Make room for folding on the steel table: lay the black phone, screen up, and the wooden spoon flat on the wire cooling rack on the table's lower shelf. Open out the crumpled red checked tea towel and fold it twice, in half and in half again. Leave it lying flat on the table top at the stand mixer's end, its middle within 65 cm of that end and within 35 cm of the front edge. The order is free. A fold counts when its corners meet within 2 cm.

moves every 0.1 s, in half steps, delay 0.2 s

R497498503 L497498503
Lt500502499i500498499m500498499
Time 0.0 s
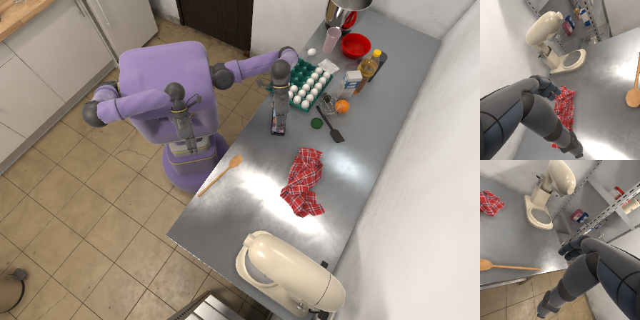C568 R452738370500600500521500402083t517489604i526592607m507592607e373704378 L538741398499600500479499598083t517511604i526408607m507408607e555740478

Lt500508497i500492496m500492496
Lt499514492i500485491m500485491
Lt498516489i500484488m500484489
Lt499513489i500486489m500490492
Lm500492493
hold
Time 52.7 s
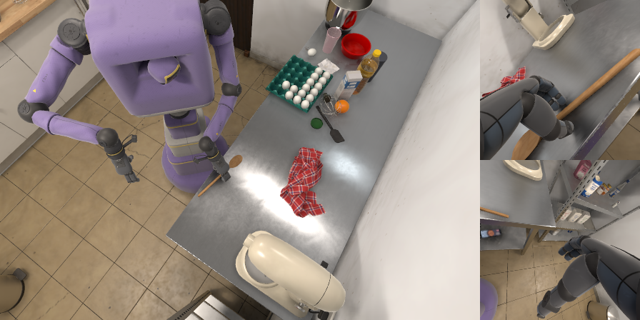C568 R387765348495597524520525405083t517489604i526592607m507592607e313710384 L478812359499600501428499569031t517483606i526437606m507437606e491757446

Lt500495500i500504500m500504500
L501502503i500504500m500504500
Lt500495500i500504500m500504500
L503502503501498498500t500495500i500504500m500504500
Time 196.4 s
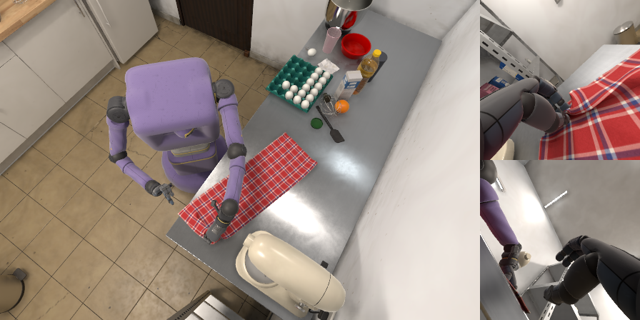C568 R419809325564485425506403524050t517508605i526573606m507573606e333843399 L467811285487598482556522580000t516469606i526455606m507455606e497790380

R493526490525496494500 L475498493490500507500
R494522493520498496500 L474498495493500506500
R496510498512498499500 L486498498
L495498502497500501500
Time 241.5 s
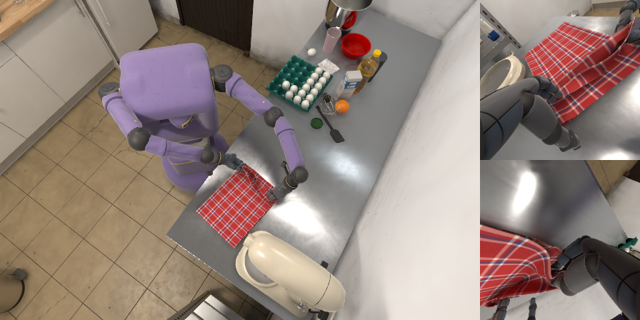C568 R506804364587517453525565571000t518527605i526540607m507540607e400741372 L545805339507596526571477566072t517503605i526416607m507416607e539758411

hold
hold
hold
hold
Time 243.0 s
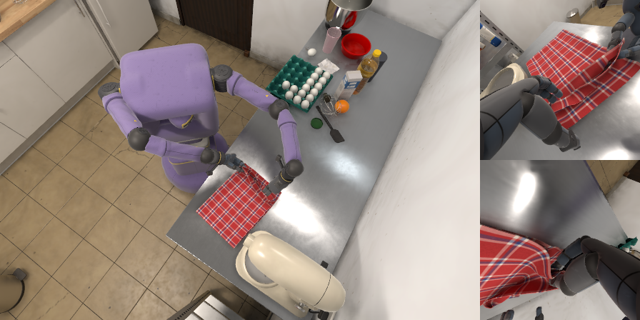C568 R506804364587517453525565571000t518527605i526540607m507540607e400741372 L536797342512597523570475567072t517503605i526416607m507416607e545754419

L446506504492500494500e503496503
L459518504495500496500
L476526505
L488532503
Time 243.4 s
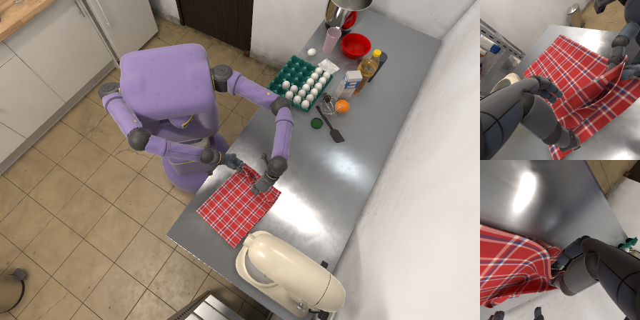C568 R506804364587517453526565571000t518527605i526540607m507540607e400741372 L524799342517597518568475569072t517503605i526416607m507416607e547753421

L499530506
L505526509498500499500
L510516513
L514506517
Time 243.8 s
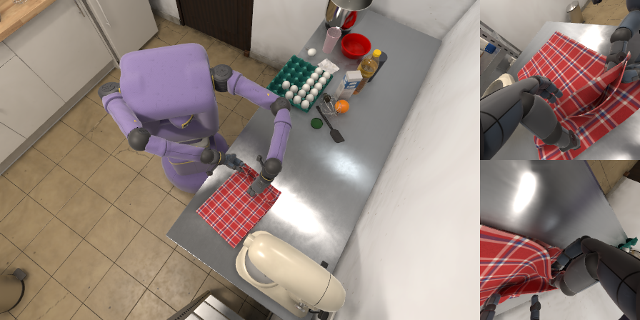C568 R506804364587517453525565571000t518527605i526540607m507540607e400741372 L522806343517597518568475569072t517503605i526416607m507416607e547756422

L518500519
L517498521
L517496521
L520496520
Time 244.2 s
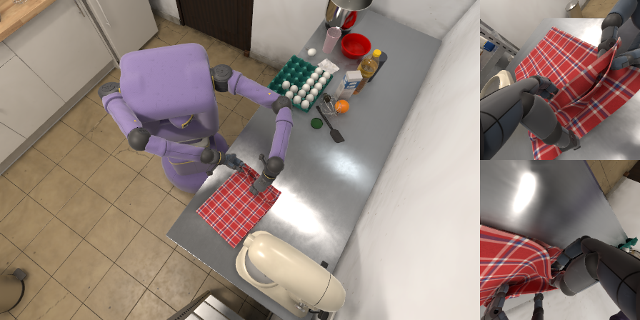C568 R506804364587517453525565571000t518527605i526540607m507540607e400741372 L526808346518597517568476569072t517503605i526416607m507416607e549757426

L520496518
L519498517
L519498515
L524496511
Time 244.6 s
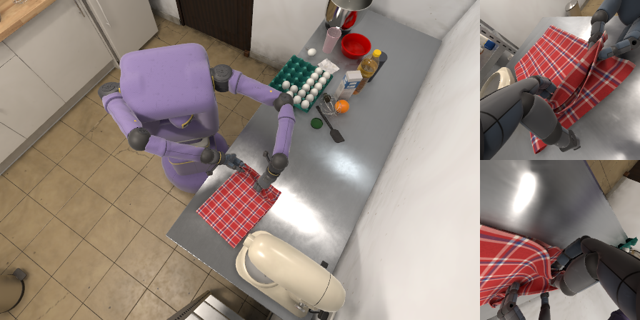C568 R506804364587517453525565571000t518527605i526540607m507540607e400741372 L531808349518597517568476569072t517503605i526416607m507416607e551757430

L525494507
L525494503
L524496500
L524496500
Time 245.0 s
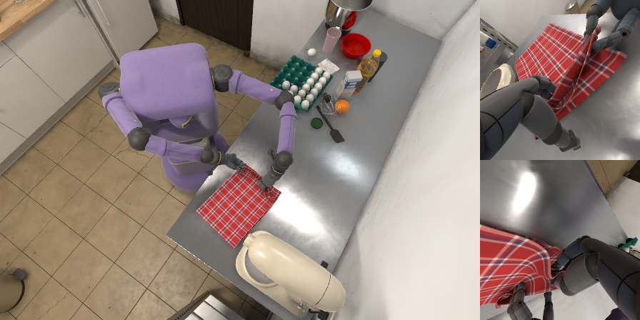C568 R506804364587517453525565571000t518527605i526540607m507540607e400741372 L536808351518597517568476569072t517503605i526416607m507416607e552758431

L523494497e496494489
L522494495
L522494490
L520494489
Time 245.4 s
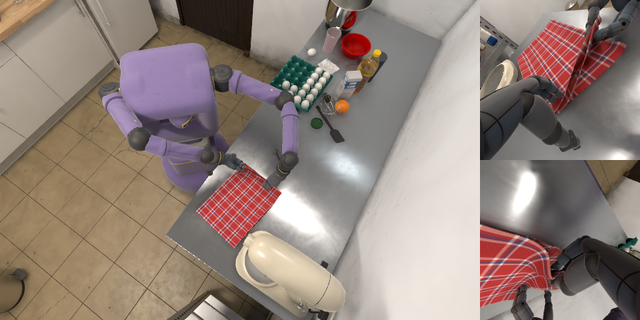C568 R506804364587517453525565571000t518527605i526540607m507540607e400741372 L542807350517597517568476569072t517503605i526416607m507416607e552757430

L520492489
L520492489
L520492489
L519492491
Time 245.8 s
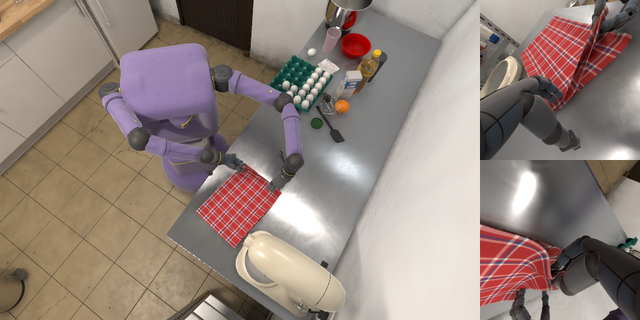C568 R506804364587517453525565571000t518527605i526540607m507540607e400741372 L547807347517597517568476569072t517503605i526416607m507416607e550757427

L511492494
hold
hold
L497496503
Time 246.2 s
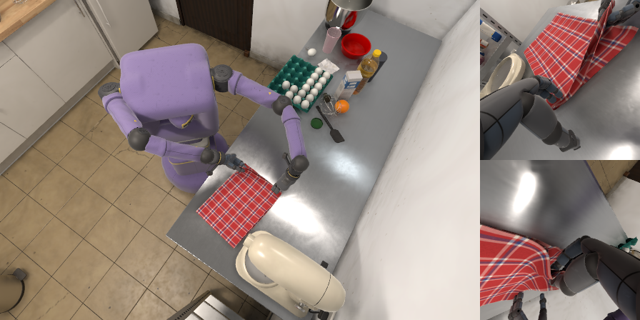C568 R506804364587517453525565571000t518527605i526540607m507540607e400741372 L551806345517597517568476569072t517503605i526416607m507416607e549757424

R498496504497498501500t504535483i500478484
R499496506493494506500t502526489i500487490m500494495
R501496507491490511500t500508497i500505497m500509499
R502496510488488512500t499495500i500517500m500518500
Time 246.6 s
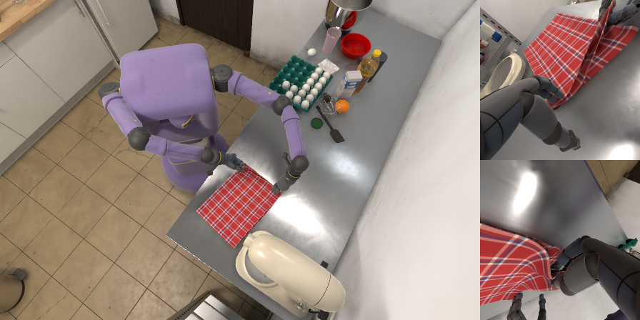C568 R506804364587518455523567570000t518527605i526541607m507541607e401741373 L550806345517597517568476569072t517503605i526416607m507416607e549757424

R503498512488488512500t499492500i500518500m500517500e515500511
R502498510488490512500t499490501i500515500m500514500e514504508
R502498510490492513500t500495501i500506500m500506500
R500496509491492509500i500501500m500501500
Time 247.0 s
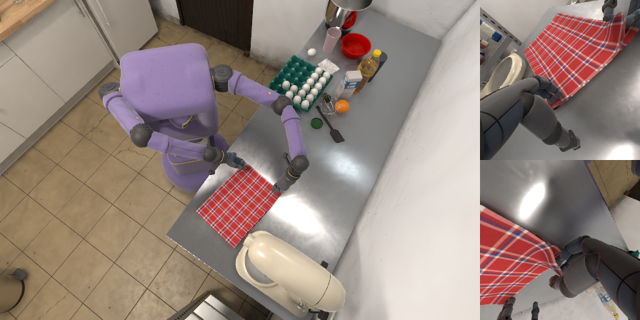C568 R507805366589522460510575565021t516522605i526559606m507559606e403739376 L551806345517597517568476569072t517503605i526416607m507416607e549757424

R499496508493494506500
R490494513
R482492520499498502500
R476490524499500502500
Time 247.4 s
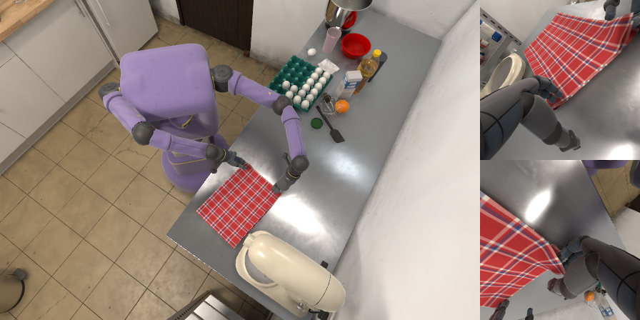C568 R507804368590525463504578562024t517520606i526560606m507560606e405737377 L551806345517597517568476569072t517503605i526416607m507416607e549757424

R474490523
R476490524
R476490524
R471488524501500498500
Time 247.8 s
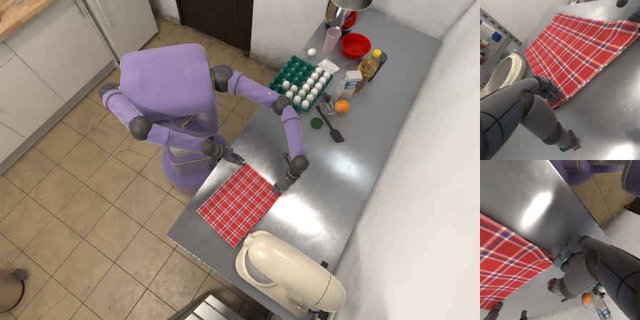C568 R502803373589525463503579562024t517520606i526560606m507560606e404729380 L551806345517597517568476569072t517503605i526416607m507416607e549757424

R468484523501502498500
R461478518503504497500
R457472513507506494500
R452468509508506493500
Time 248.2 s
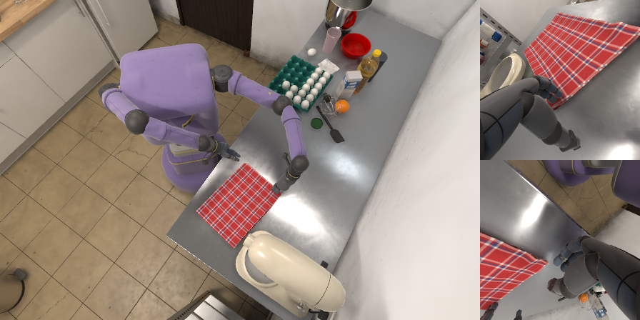C568 R496800377589525462505578563024t517520606i526560606m507560606e401721382 L551806345517597517568476569072t517503605i526416607m507416607e549757424

R453468507508506493500
R455470508507506494500
R462472507507506494500e463484485
R476482505e474496484
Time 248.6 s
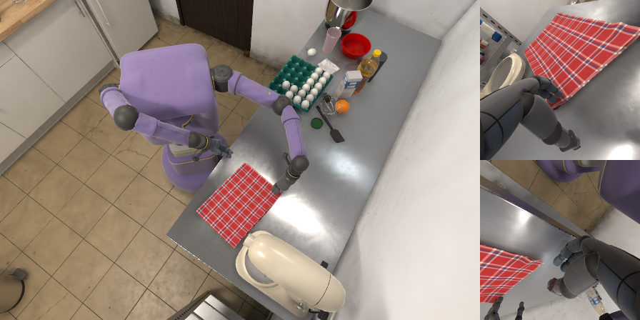C568 R486794379588523459512574567024t517520606i526560606m507560606e393714382 L550806345517597517568476569072t517503605i526416607m507416607e549757424

hold
hold
hold
hold
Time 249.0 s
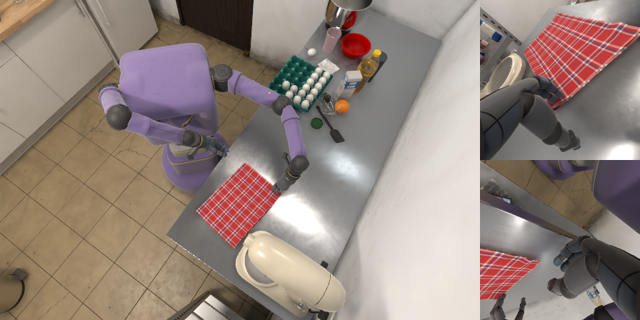C568 R484792379588522458514572568024t517520606i526560606m507560606e390712380 L550806345517597517568476569072t517503605i526416607m507416607e549757424

hold
L499496502
L503494499
L504496495
L504496495
L503500497
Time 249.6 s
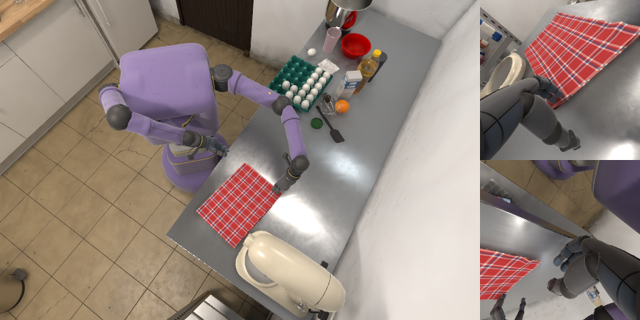C568 R484792379588522458514572568024t517520606i526560606m507560606e390712380 L551806345517597517568476569072t517503605i526416607m507416607e548757423

L503502499
L502504501
L499504502
L497504501
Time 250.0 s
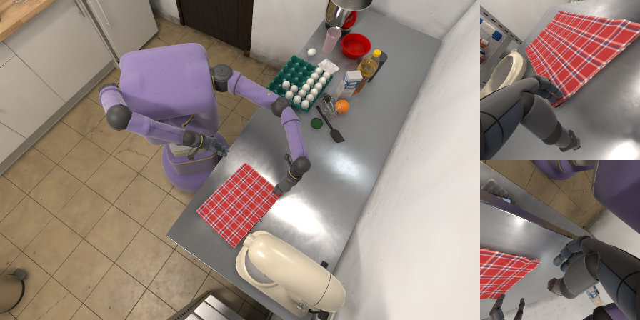C568 R484792379588522458514572568024t517520606i526560606m507560606e390712380 L553807344517597517568476569072t517503605i526416607m507416607e547757422

L497504503
L497506503
L497506503
hold
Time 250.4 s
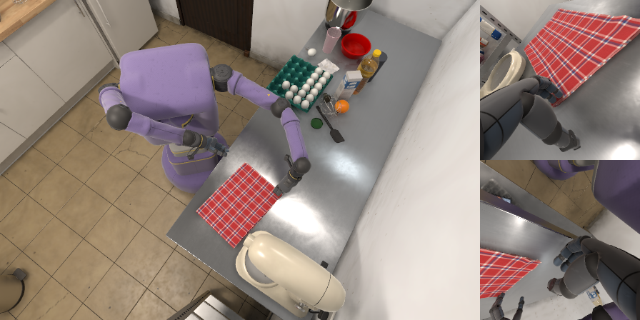C568 R484792379588522459514572568024t517520606i526560606m507560606e390712380 L553808344517597517568476569072t517503605i526416607m507416607e547758422

L497496503
hold
hold
hold
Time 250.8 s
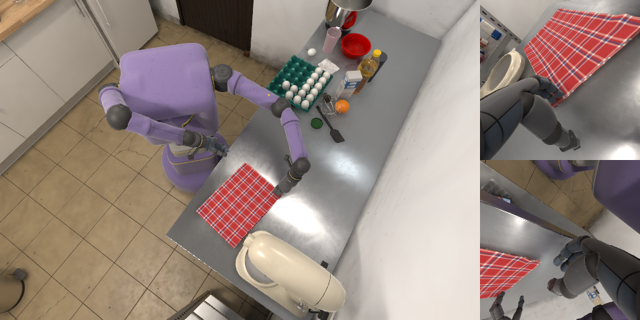C568 R484792379588522458514572568024t517520606i526560606m507560606e390712380 L553808344517597517568476569071t517503605i526417606m507417606e547758422

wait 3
Le496510494
Li500499500m500499500e495522491
hold
Le493524490
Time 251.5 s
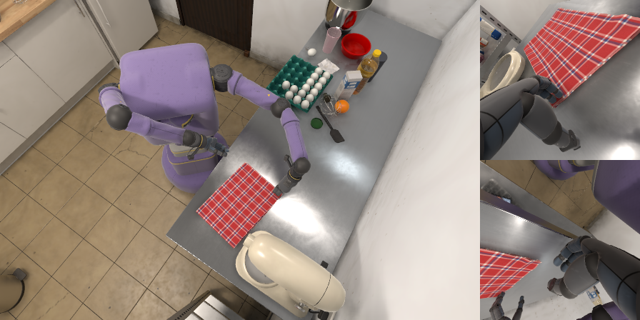C568 R484792379588522458514572568024t517520606i526560606m507560606e390712380 L553808344517597517568476569072t517503605i526416606m507416606e547760422

L497498503e493530492
L497500503e492528488
L495498502503500499500e489524486
Le489524486
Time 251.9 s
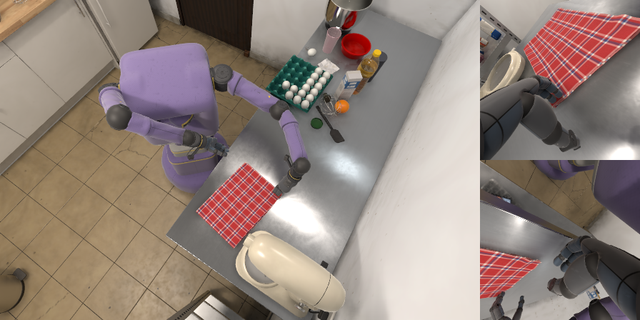C568 R484792379588522458514572568024t517520606i526560606m507560606e390712380 L553808344517597516568476569072t517504605i526416606m507416606e547765422

Le488524488
L497500503e488524488
L497500503m500501500e488522488
L495500502500502500500m500501500e486522487
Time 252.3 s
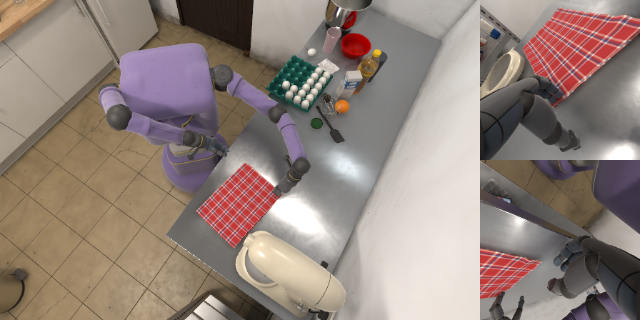C568 R484792379588522459514572568024t517520606i526560606m507560606e390712380 L553808344517597517568476569072t517504605i526416606m507416606e545770420

Le485522485
Le483522484
L497496503e483518484
L497482503m500500501e489504486
